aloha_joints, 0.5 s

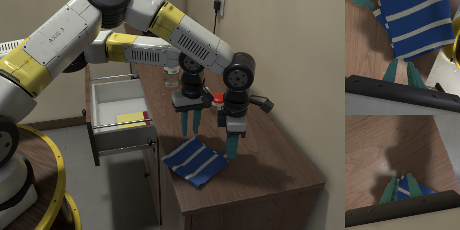R joints -3 61 -66 90 -123 -58 -13, 558 -504 270, 2 -3 -100, -88 -48 0, 25. L joints -25 91 78 46 -87 90 -63, 582 -353 267, 2 3 -100, -72 69 0, 25. Camera -87 -698 884, 68 42 -60, 52 -85 0
[-0.430, 1.593, 1.361, 0.806, -1.527, 1.571, -1.103, 0.23, -0.046, 1.073, -1.153, 1.569, -2.144, -1.016, -0.230, 0.23]

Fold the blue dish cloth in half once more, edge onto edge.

[-0.422, 1.596, 1.358, 0.817, -1.523, 1.563, -1.060, 0.29, -0.053, 1.085, -1.163, 1.573, -2.126, -1.014, -0.156, 0.35]
